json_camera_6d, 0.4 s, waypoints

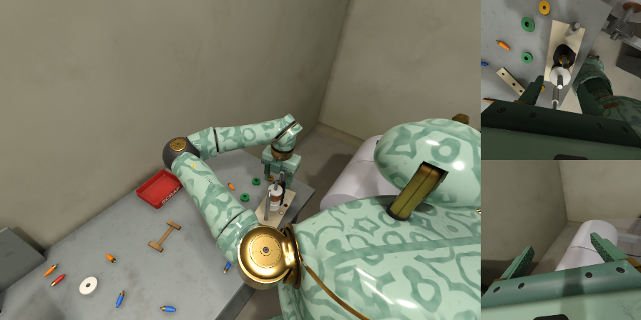R 579 -59 914, 10 -40 91, 99 6 -9, 110. L 124 69 824, 0 73 68, 86 35 -37, 65. Base. Camera 1594, 1 -72 -69
{"right": {"position": [0.579, -0.059, 0.914], "rotation": [0.019, -0.915, -0.402, 0.995, 0.058, -0.087], "gripper": 0.110}, "left": {"position": [0.124, 0.069, 0.824], "rotation": [0.514, -0.586, 0.627, 0.858, 0.355, -0.371], "gripper": 0.065}, "base": [0.000, 0.000, 0.000]}

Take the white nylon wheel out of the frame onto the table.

{"right": {"position": [0.579, -0.059, 0.914], "rotation": [0.017, -0.915, -0.404, 0.994, 0.057, -0.088], "gripper": 0.110}, "left": {"position": [0.123, 0.100, 0.853], "rotation": [0.513, -0.586, 0.627, 0.858, 0.355, -0.371], "gripper": 0.065}, "base": [0.000, 0.000, 0.000]}
